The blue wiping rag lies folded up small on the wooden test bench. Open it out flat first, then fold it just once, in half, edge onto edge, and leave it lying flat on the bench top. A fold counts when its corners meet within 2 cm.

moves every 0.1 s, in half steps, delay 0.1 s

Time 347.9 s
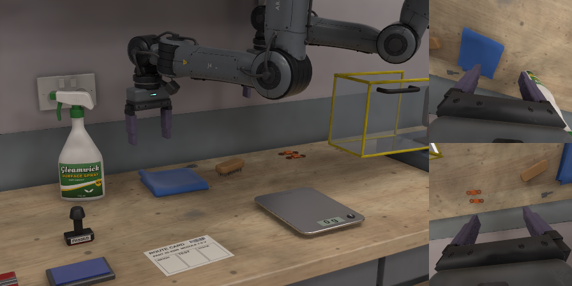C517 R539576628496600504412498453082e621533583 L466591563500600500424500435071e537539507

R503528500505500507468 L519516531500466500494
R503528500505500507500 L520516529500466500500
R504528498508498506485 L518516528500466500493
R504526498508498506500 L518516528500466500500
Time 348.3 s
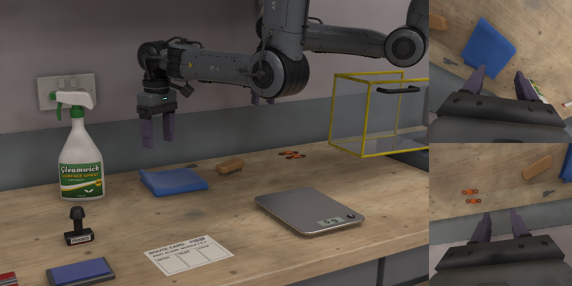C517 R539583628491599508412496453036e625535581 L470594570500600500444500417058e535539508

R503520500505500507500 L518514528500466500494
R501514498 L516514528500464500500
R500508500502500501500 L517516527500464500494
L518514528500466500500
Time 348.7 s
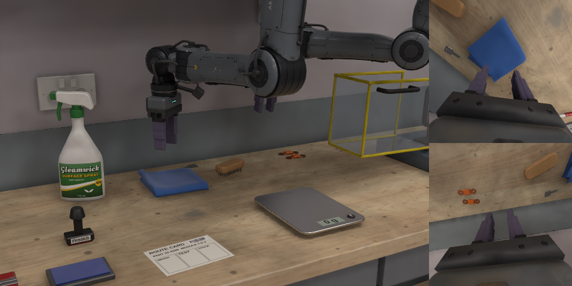C517 R540587627487599511412494453031e627535579 L474597575500600499465500406051e534539510

R502500501 L518514528502466501494
L518516528502466501500
L520516526500466500495
L517516527500466500500
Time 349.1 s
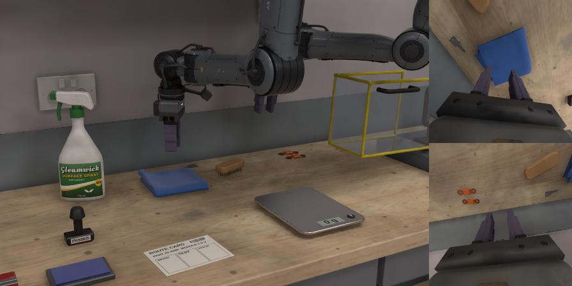C517 R540587628487598512412494452031e627535579 L478601582500600500494500400034e534538515

L515514525500464500496
L517516524500464500500
L513516521500466500496
L513516521500466500500
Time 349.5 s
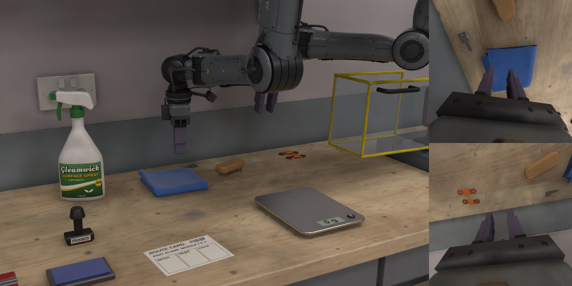C517 R540587628487598512412494452031e627535579 L482605587500600500521500402026e535538520

L513516521500468500500
L510510513500480500500
hold
hold
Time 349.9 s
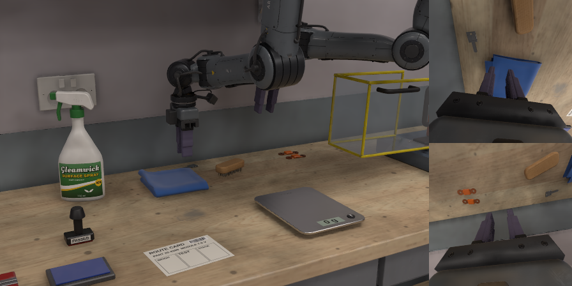C517 R540587628487598512412494452031e627535579 L484608591500600500540500408026e537537524

hold
hold
R503500500 L502500501 B500501500
R506500502 L505500504 B500502501
R509500505 L509500505 B500504501
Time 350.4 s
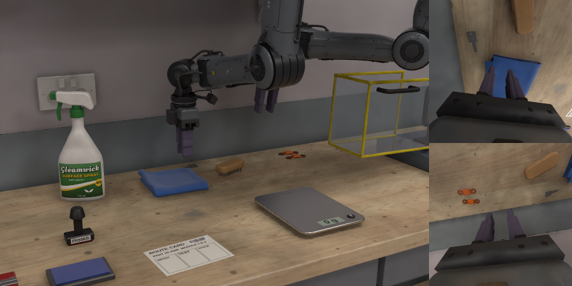C517 R540587628487598512412494452031e627535579 L484608591500600500539500408026e536537524

R513500506 L512500507 B501506501
R518500507500502500500 L515500510 B501508502
R518500510 L518500512500502500500 B501510502
R522500511 L521500512 B501511502
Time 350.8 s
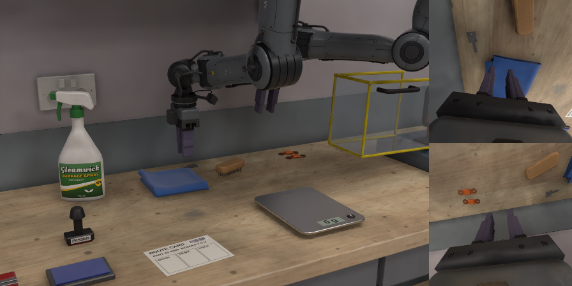C517 R540587628487598512412494453031e627536578 L484608591500600500540500408026e535537523

R527500512 L524500512 B501512503
R528500513500502500500 L527500514 B501513503
R531500513 L529500516500502500500 B501514503
R530500514 L530500517 B501514503
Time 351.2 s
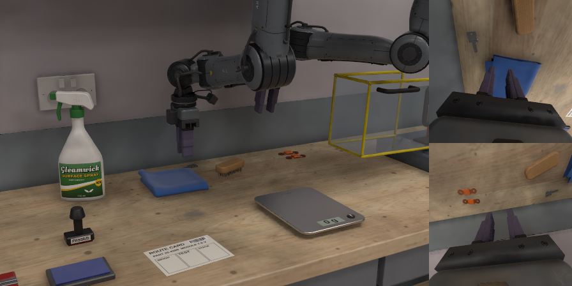C517 R540587628487598512412494453031e625537574 L484608591500600500539500408026e530537520

R533500517500502500500 L532500518 B501515504
R534500515 L533500519501502498500 B502516504
R534500515500502500500 L532500518 B502516504
R533500517 L530500520500502500500 B501516503
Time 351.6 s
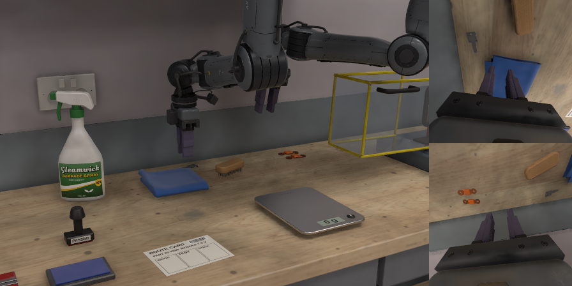C517 R540587627487598512412494452031e621538569 L484608591500600500539500408026e526537518

R536500516 L532500518 B501516503
R533500514500502500500 L530498517500502500500 B501515503
R530500514 L529498518 B501515504
R530500514 L530500517 B501514504
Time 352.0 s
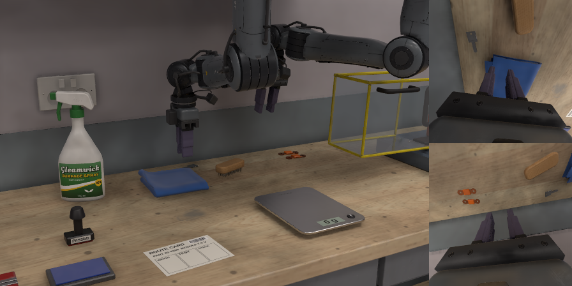C517 R540587628487598511412494453031e619538565 L484608591500600500539500408026e522537517

R528500513 L527502514500502500500 B501513503
R527500512500502500500 L524500515 B501512502
R522500511 L521500512 B501510502
R518500510 L518500510 B501509502
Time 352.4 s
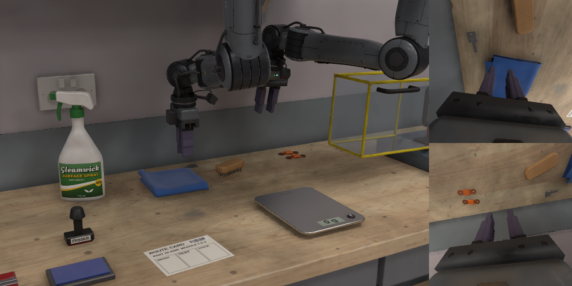C517 R540587627487598511412494453031e615539560 L484608591500600500539500408026e518536515

R516500508 L516500508 B501508502
R513500506 L512500507 B501506501
R507500504 L509500505 B500504501
R506500502
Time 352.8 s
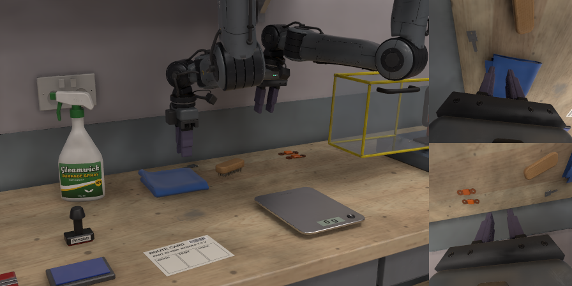C517 R540587627487598511412493452031e612539558 L484608591500600500539500408026e516536515

hold
hold
hold
L500500500
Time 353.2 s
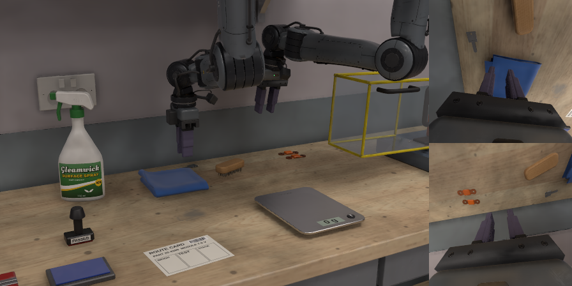C517 R540587627487598511412494452031e613539558 L484608591500600500539500408026e516536514

hold
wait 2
Le490504487
Le485506477
Le485506475
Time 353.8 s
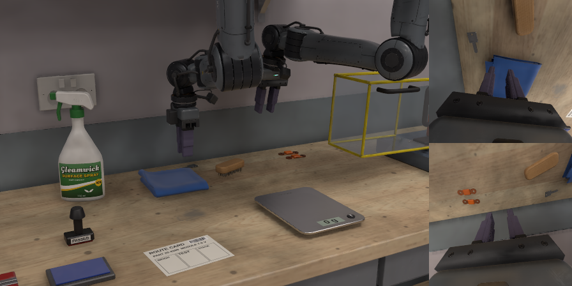C517 R540587627487598511412494452031e613539558 L484608591500600500539500408026e514536512

Le488506477
Le488504480
Le491504482
L503514500
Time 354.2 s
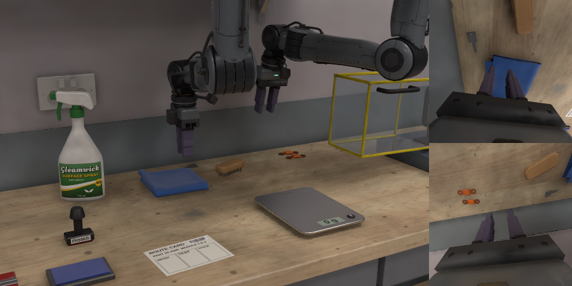C517 R540587627487598511412494452031e613539558 L484608591500600500539500408026e511537508

L512542502e507500501
L515556504
L507552501
L503534503
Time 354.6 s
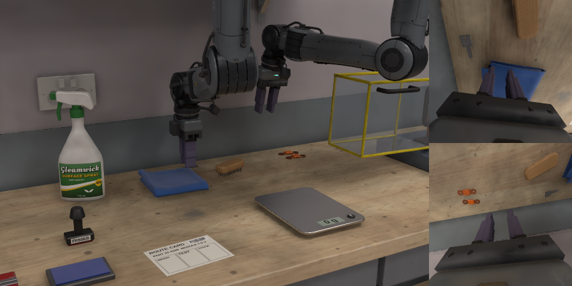C517 R540587627487598511412494452031e613539558 L486617591500600500539500408026e512537509

hold
hold
L498500499
hold
hold
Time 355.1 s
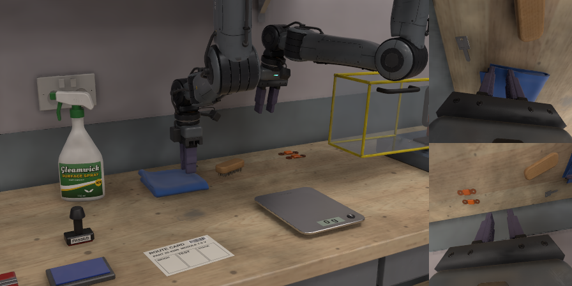C517 R540587627487598511412494452031e613539558 L486620591500600500539500408026e513537510

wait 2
L500502500
hold
L500502500
L500502500
hold
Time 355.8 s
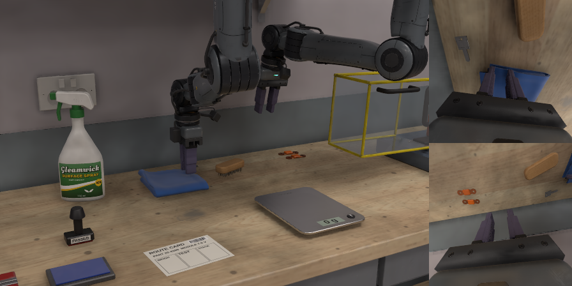C517 R540587627487598511412494452031e613539558 L486620591500600500539500408026e513537510

L500502500
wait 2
L500502500500500500490
L501502498500500500490
L503502497500500500490
L502502494
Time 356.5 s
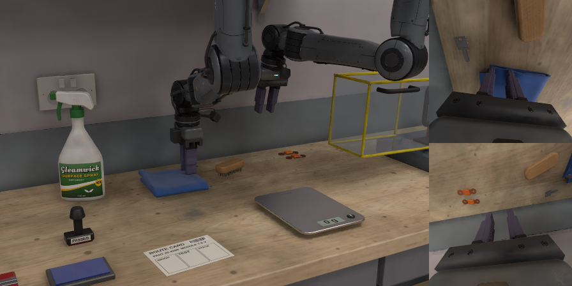C517 R540587627487598511412494452031e613539558 L487620591500600500539500408026e514537510

L502502494
L501502496500500500490
L501502496500500500492
L502502494500500500495
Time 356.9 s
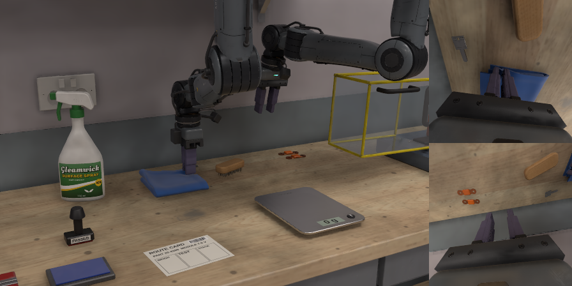C517 R540587627487598511412494452031e613539558 L487621590500600500539500408007e514537509

L502502494
L501502496
L501502496
hold
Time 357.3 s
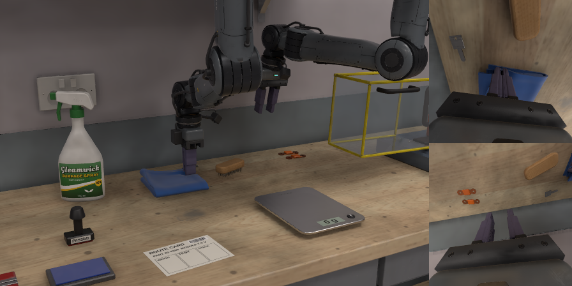C517 R540587627487598511412494452031e613539558 L487621589500600500539500408004e514537508

L501502498500500500490
hold
hold
R489510494498500499500 L492480491500512500500
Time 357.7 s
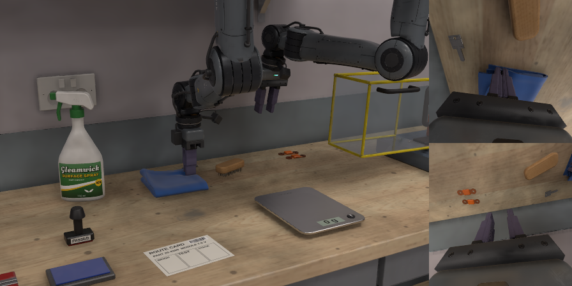C517 R540587627487598511412494452031e613539558 L487621589500600500539500408003e514537508

R480518489497500497500 L484460482500524500500
R475522487497498495500 L478458477500528500500
R476522488497498495500 L481466479502530501500
R476520488497500497500 L482480480505532504500
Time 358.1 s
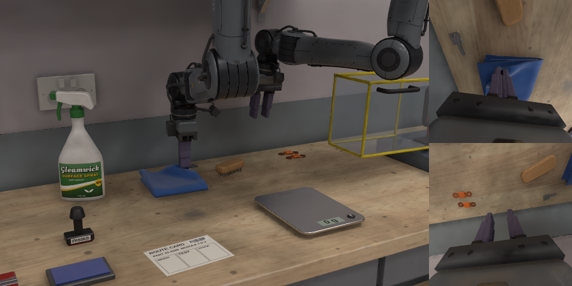C517 R536591625489599509413495452031e611538560 L484613585500600501523501403003e512538502

R476522485495500496500 L479490478508534506500
R476522485497498495500 L481494476511534506500
R478520489498498496500 L481496479511536506500
R479522488497500497500 L484498479511536506500
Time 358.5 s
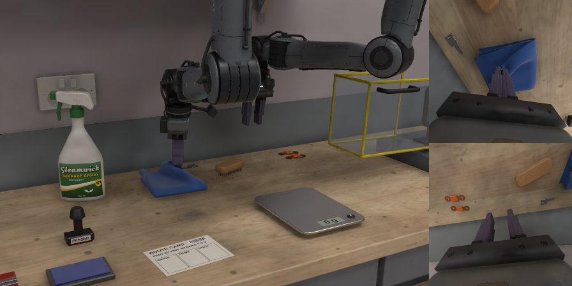C517 R530596622493600507413497451031e606538564 L479611580496600509494508401003e513539492

R476522488495500496500 L484496479511534506500
R475520487495498496500 L482496478511534506500
R475520487498498496500 L481496479511534506500
R477522487498500496500 L484496479509534505500
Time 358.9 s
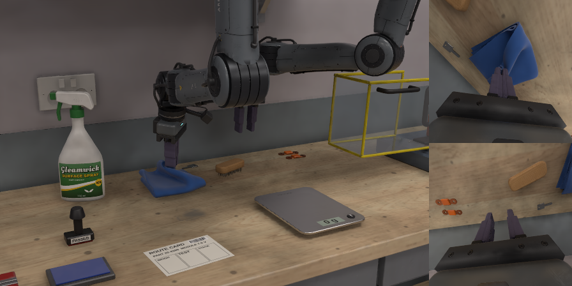C517 R525600620495600504413498451031e602537565 L475610575495598517471514405003e515538486

R478520489495500496500 L484496479509536505500
R476520488495498496500 L482496478511536506500
R476520488498498496500 L482496478511534506500
R480516489497500497500 L485496477511534506500e509498489
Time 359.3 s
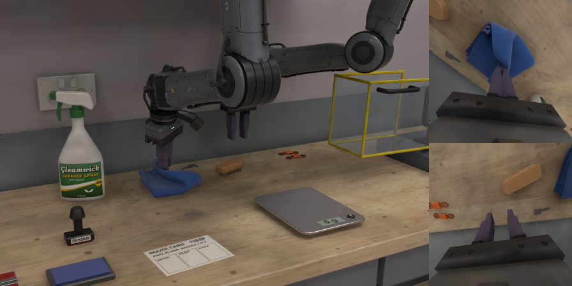C517 R520605617499600501413499450031e596536567 L472609571496597525446519418003e519538482

R485512493 L485496480509532505500e504498493
R493506496498500499500 L490498487506520502500
hold
hold
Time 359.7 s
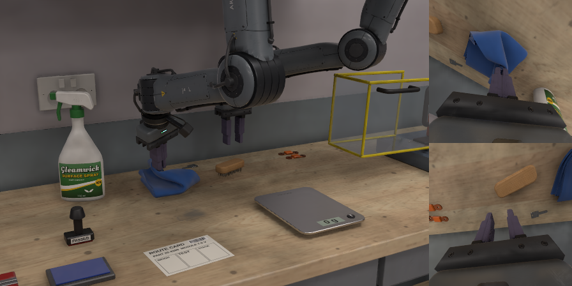C517 R517607616500600500413500450031e592534568 L469608567499595531432522430003e521537480

hold
hold
L502500501 B500501500
L505500504 B500502501
L509500505500502500500 B501504501
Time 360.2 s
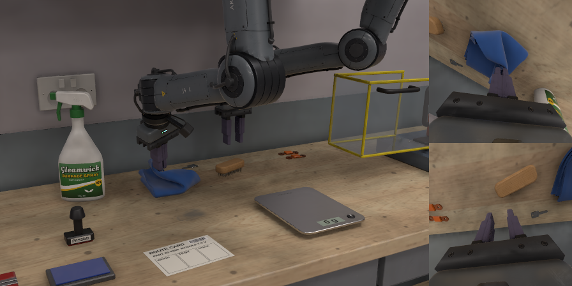C517 R517607616500600500413500450031e592534568 L469608567499595531432522430003e520537480

L512500507 B501506501
L515500510 B501508502
L518500510 B501510502
L522500511500502500500 B502511502
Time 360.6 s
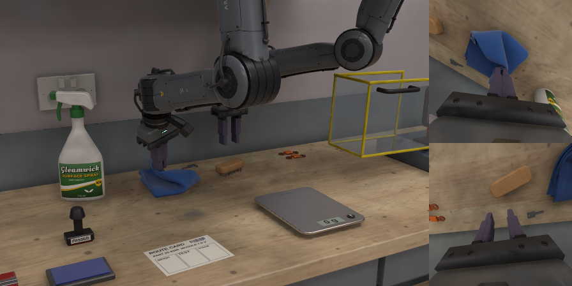C517 R514607614500600500414500450031e589534567 L469609568499595531432522430003e517537478

L524500515 B502512503
L527500517 B502513503
L529500516500502500500 B502514503
L529498516 B502515503
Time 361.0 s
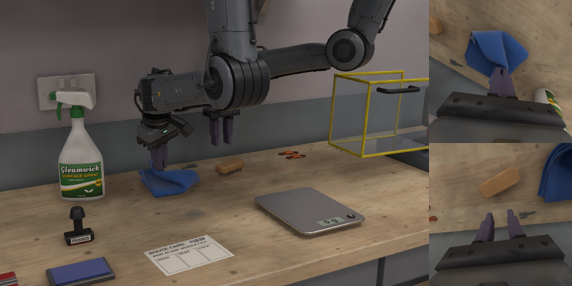C517 R507607611500600500414500449031e583534565 L470609568499595531432522430003e512537474

L530498517502502501500 B502516504
L530500517 B502516504
L532500518500502500500 B502516504
L533500519 B502516503
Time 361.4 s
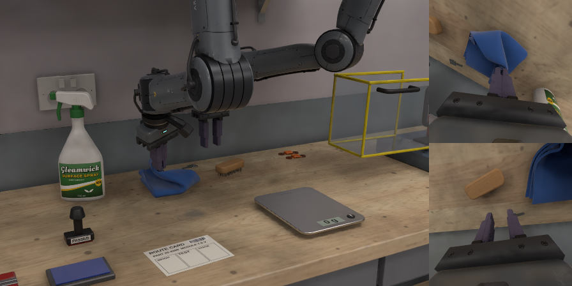C517 R500607608500600500415500448031e577534563 L469609567498595531432522430003e507537470

L530500517500502500500 B502515503
L529500516 B502514503
L529500516500502500500 B502514503
L526500516500502500500 B502513503
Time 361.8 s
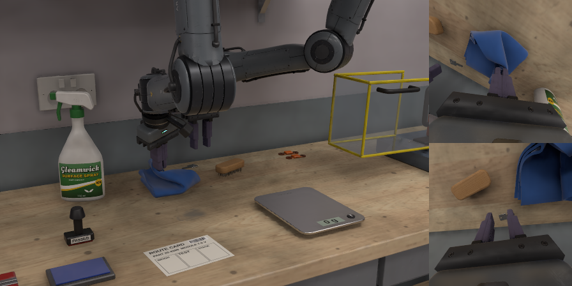C517 R493607605500600500415500447031e569534560 L469609568499595531432522430003e498537467

L523500513500502500500 B502512503
L522500511 B501511503
L519500508 B501509502
L515500507500502500500 B501508502
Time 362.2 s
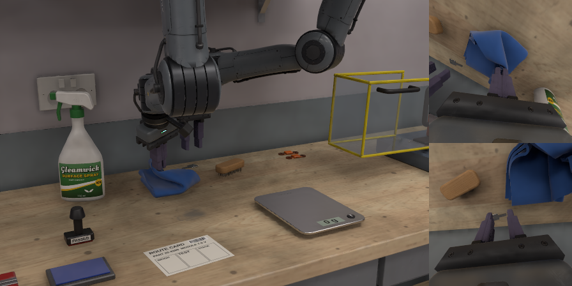C517 R487607602500600500416500446031e564534558 L469609567499595531432522430003e493537465

L512500510 B501506501
L506500505 B501504501
L506500502
hold
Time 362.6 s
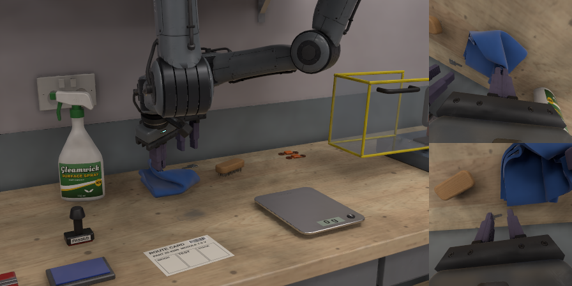C517 R485607601500600500416500446031e563534557 L469609567499595531432522430003e491537464

hold
hold
hold
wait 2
Re507500511
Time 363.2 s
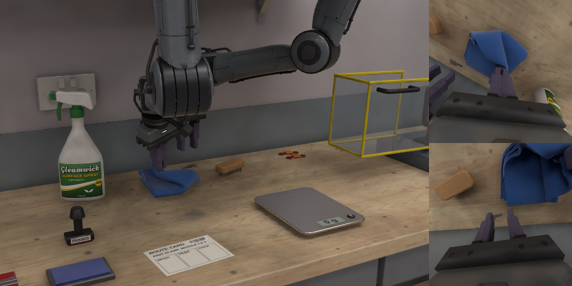C517 R485607601500600500416500446031e563534557 L469609568499595531432522430003e491537464

hold
R500502500e505500512
R480518484500502500500e489496514
R461534468500506500500e468488510
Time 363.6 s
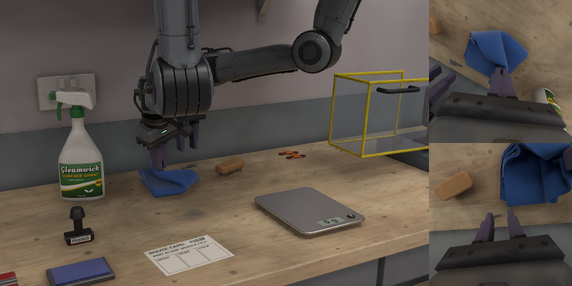C517 R485608601500600500416500446031e564534559 L469609567499595531432522430003e491537464

R455540463499506502500
R464542471500504500500
R481542482500502500500e471486513
R491538492e483490517
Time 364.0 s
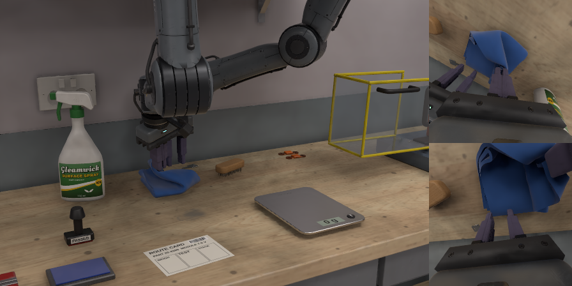C517 R476618593500600500414500450031e554530562 L469609567499595531432522430003e491537464

R498524499e491494511
Re497498503
hold
hold
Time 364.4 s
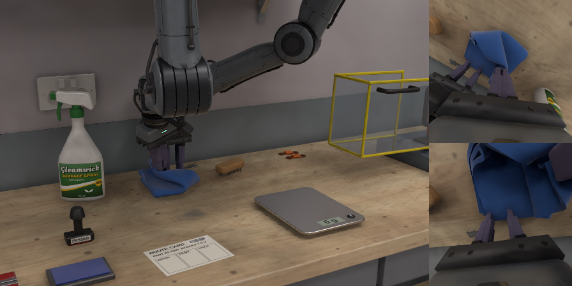C517 R476621593500600500414500450031e553529564 L469609568499595531432522430003e491537464

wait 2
R500502500
R500504500
R500504500
R500504500
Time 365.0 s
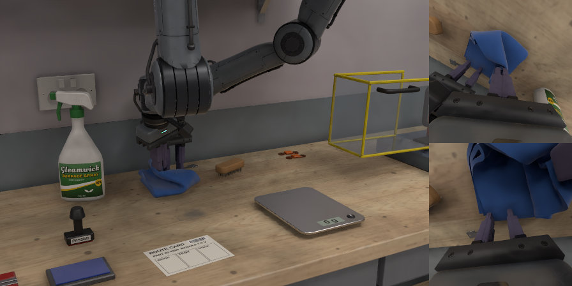C517 R476622593500600500414500450031e553529564 L469609568499595531432522430003e491537464

hold
R500502500
hold
R500502500
R500502500500500500490
R498502499500500500490
R498502499500500500490
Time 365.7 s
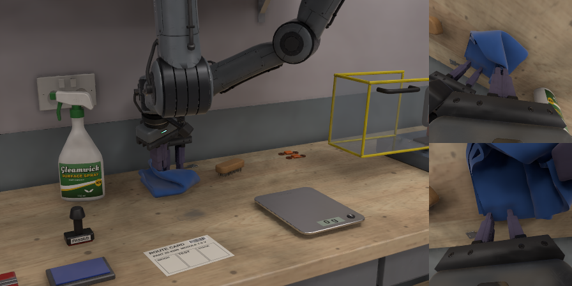C517 R476622593500600500414500450031e552529564 L469609568499595531432522430003e491537464

R497502497
R495502496500502500490
R495502496500502500490
R497502497500500500492
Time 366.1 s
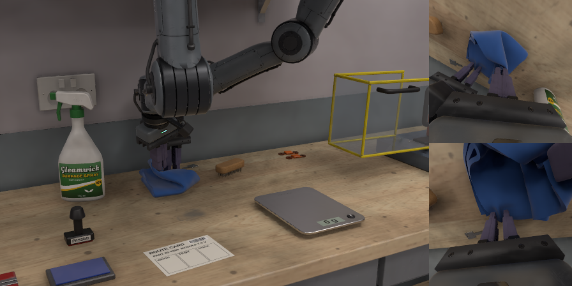C517 R475622593500600500413500450011e551529564 L469609568499595531432522430003e491537464

R497502497500500500494
R497502497
R497502497
R495502496
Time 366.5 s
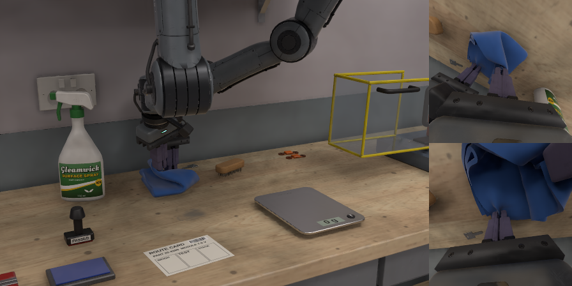C517 R474622593500600500413500450006e551528564 L469609568499595531432522430003e491537464

hold
hold
hold
R506470492505500507500e545520496 L492478491502512510500
R516438487507500514500e584538483 L483456483503526518500
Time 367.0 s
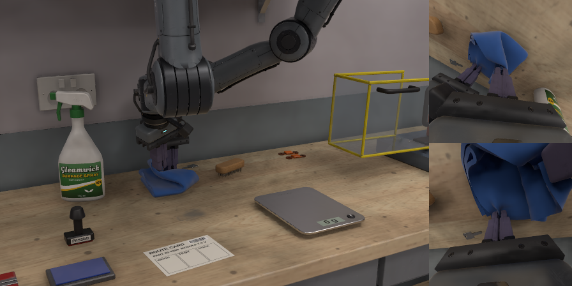C517 R474622592500600500413500450006e550528564 L469609568499595531432522430003e491537464

R527426483506502515500 L479450478503530521500
R525422485506502515490 L480450481505530519500
R525422485507500516500 L479446478505532519500
R526426480506500518500 L482446475503532521500
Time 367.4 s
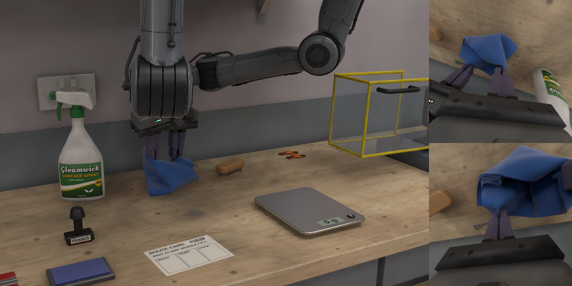C517 R479605589488599505413492451006e572537556 L464596563492593536414512450003e480535453

R527430476505500519500 L483446473503530521500
R527430476505500519500 L483446473502530520500
R529430477506500521500 L486446473501532521500
R528430479506502521500 L484446472501532521500
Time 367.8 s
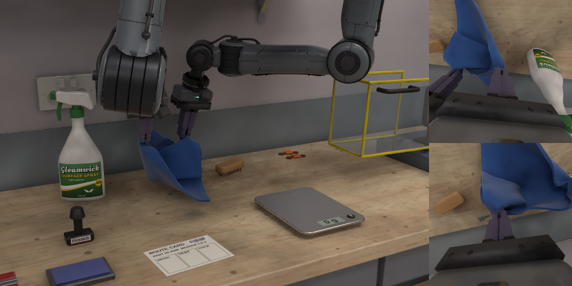C517 R485589584474596510415482450005e587539550 L461584557486590541404498471003e470530443

R525430476505502519500 L484446472502532520500
R526430478505500519500 L485446475502530520500
R524432483506500518500 L480446481502530523500
R519436492506500515500 L476446488499530523500
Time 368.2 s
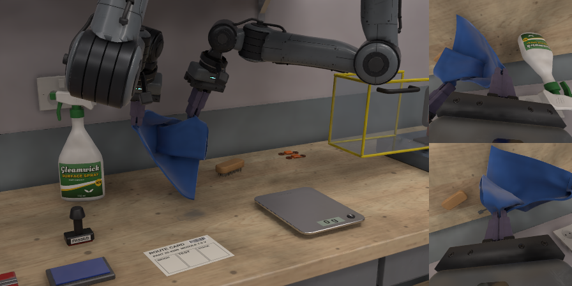C517 R491574579460591514418472450005e600538546 L457572551482587546402483494003e461524435

R514440499506500515500 L471448494498528524500
R514444501506502515500 L471450497498526524500
R513444503506502515500 L470446499497528526500
R513446503504500514500 L474448500497526523500
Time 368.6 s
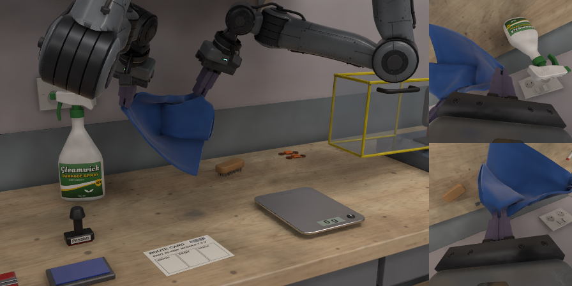C517 R494561579450585519421465449005e608536546 L451560550477584550408465516003e459522434

R509464502 L483468499497516516500e515512510
R503488500500500503500
hold
hold
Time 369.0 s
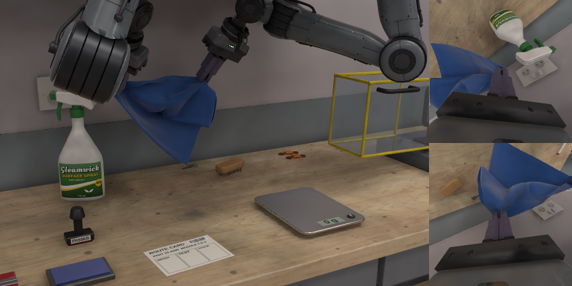C517 R496555579446582520423462449005e608536543 L448554549474582551414456525003e461524435

L500500500
hold
hold
hold
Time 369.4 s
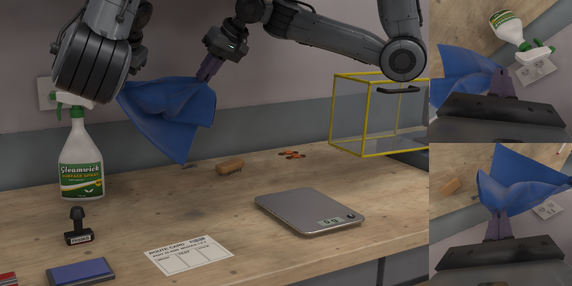C517 R496555579446582520423462449005e609536543 L448555550474582551413457525003e462524436

hold
hold
hold
hold
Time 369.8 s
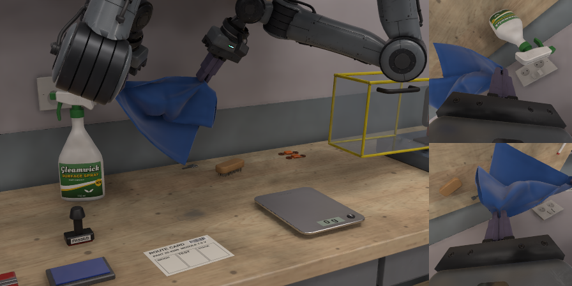C517 R496555579446582520423462449005e608536543 L448555550474582551413457525003e462524436

hold
hold
hold
hold
